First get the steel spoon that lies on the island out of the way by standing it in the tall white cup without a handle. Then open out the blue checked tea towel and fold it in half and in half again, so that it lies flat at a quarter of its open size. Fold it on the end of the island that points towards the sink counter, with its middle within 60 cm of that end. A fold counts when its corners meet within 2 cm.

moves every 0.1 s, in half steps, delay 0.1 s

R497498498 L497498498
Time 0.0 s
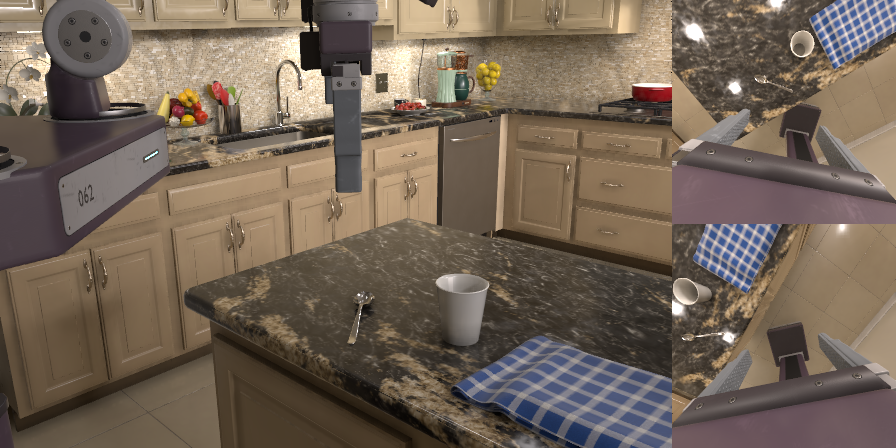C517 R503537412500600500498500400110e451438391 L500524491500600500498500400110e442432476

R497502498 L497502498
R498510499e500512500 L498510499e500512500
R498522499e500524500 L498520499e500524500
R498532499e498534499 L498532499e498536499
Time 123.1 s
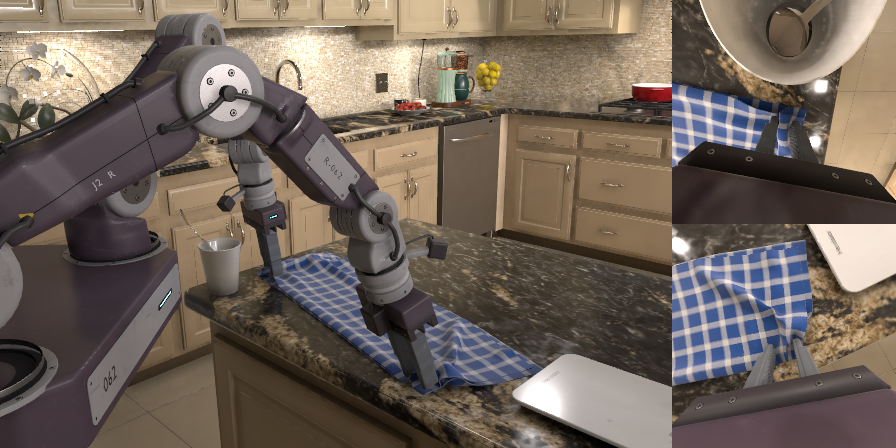C517 R528619451529594516551499414025e468514412 L465620562512599508449499586016e441502521

R498508499501500503490 L502506497498500499492
R498508499501500503490 L500506496498500499493
R498510499501500503492
R497510498502500501494 L502506497
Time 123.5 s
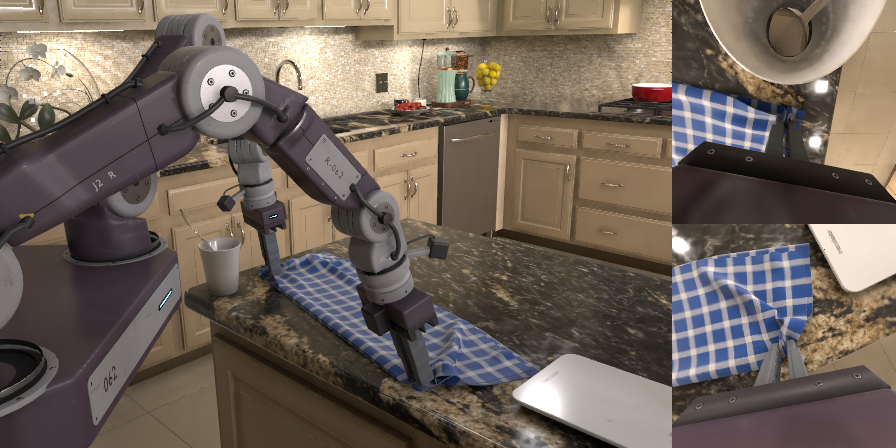C517 R528619451528594516551500414008e469514412 L465620562512599507449500586005e441502521

hold
R497510498499500502500
L502506497498500499490
hold
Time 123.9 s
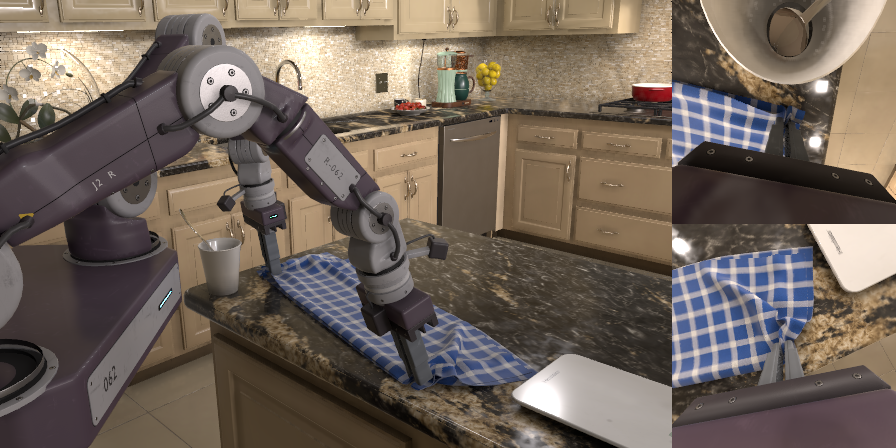C517 R528619451529594516551500414006e469514412 L465620562512599507449500586004e441502521

hold
R498494499 L503488499500500500500
R503476502 L508468502
R518446508505500496500 L520440509502500497500
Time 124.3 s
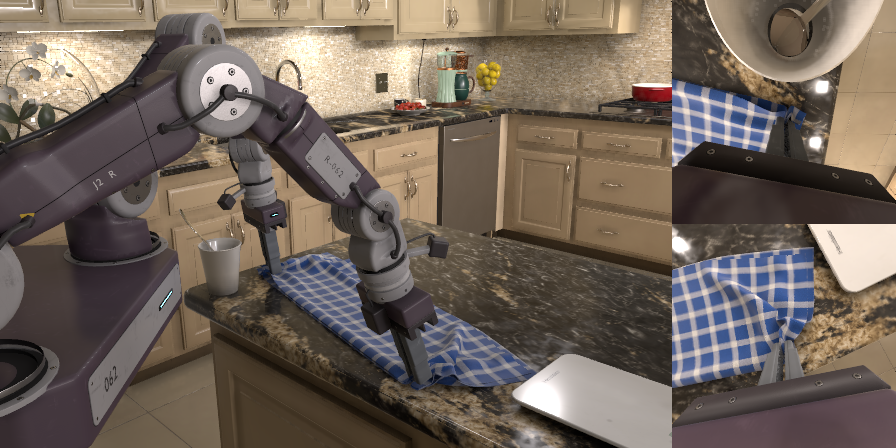C517 R528617451528595516551500414006e468513412 L466617562512599507449500586004e441501519

R530420512508500490500 L530418517504500493500
R540402518510500483500 L543402526508500486500
R552394526513500477500 L558394535511500481500
R561392534515500474500 L571392544512500479500
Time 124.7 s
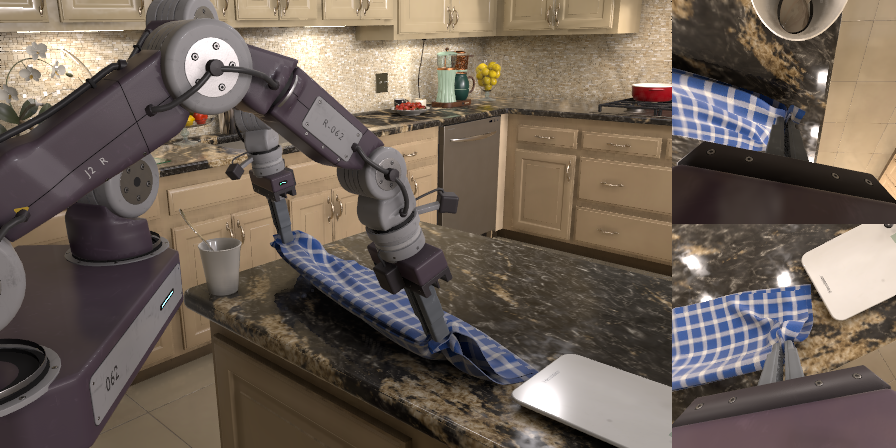C517 R537598456539589523551500414006e465506409 L475598568520597512449500586004e439494513

R569394536516500472500 L582394550512500479500
R572400540517500470500 L592398556513500477500
R573412541517500470500 L598404559515500474500
R570430539516500472500 L599420560515500474500
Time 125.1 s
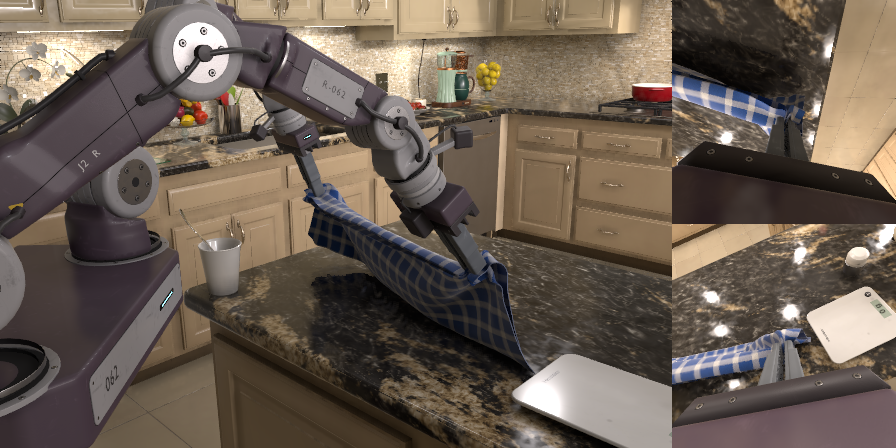C517 R552577465555577532551500414006e464505408 L494576579535592521449500586004e441494512

R563446535515500476500 L600436558514500476500
R551464528512500482500 L592456553513500477500
R539478520508500486500 L578472545511500481500
R524488511505500491500 L551486531508500486500
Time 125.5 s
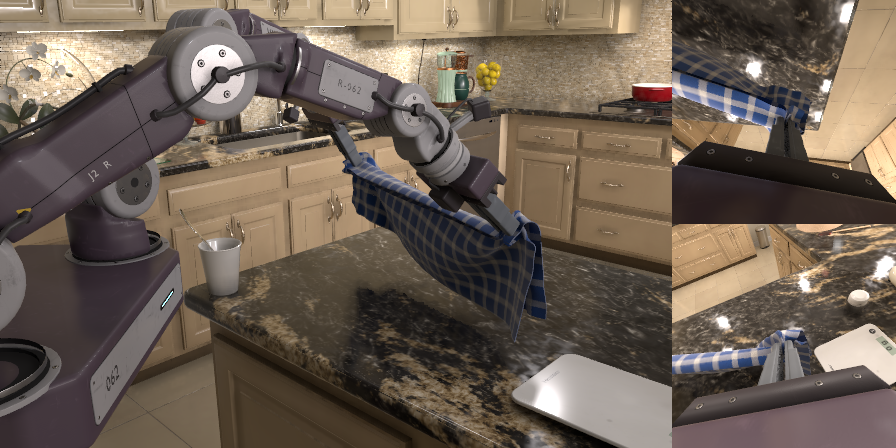C517 R564569472565566538551500414006e467510410 L513566591547584527449501586004e447503518

R511496504 L529492518508500490500
L510494508
hold
hold
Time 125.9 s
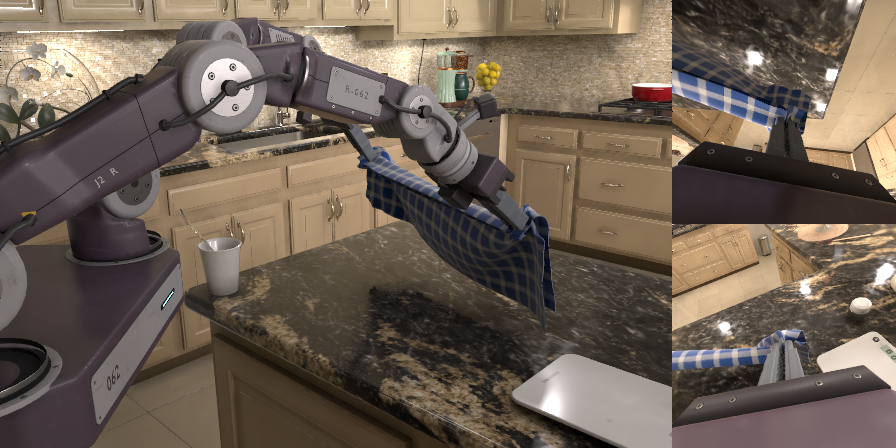C517 R566568473566564539551501414006e468512411 L518566593551581529450500586004e449505519

hold
hold
hold
hold
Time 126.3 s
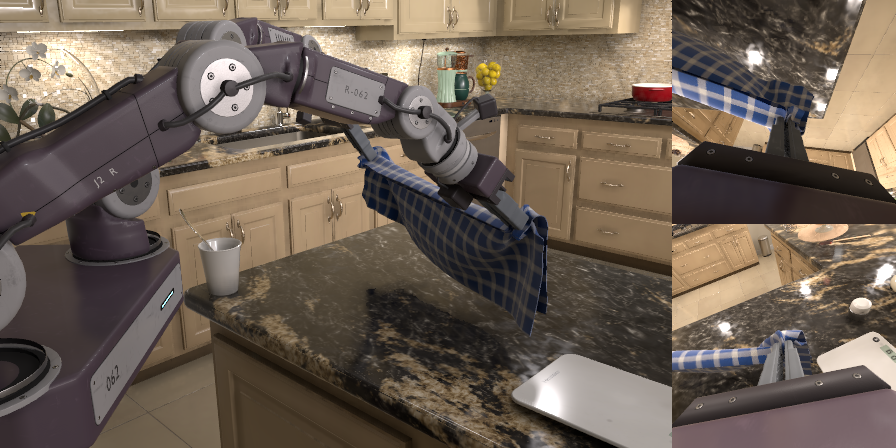C517 R566568473566564539551501414006e468512411 L518566593551581529450500586004e449505519

hold
hold
R498500495498500499500
hold
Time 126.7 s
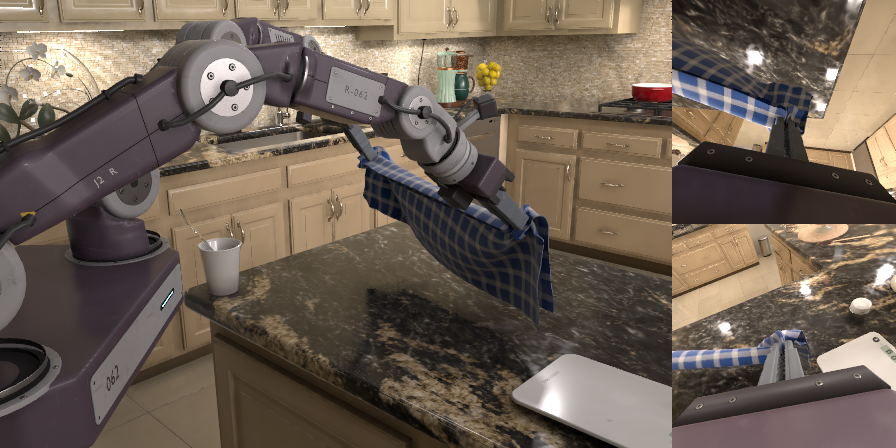C517 R566568473566564539551500414006e468512411 L518566593551581529450500586004e449505519

R496500495
hold
hold
hold
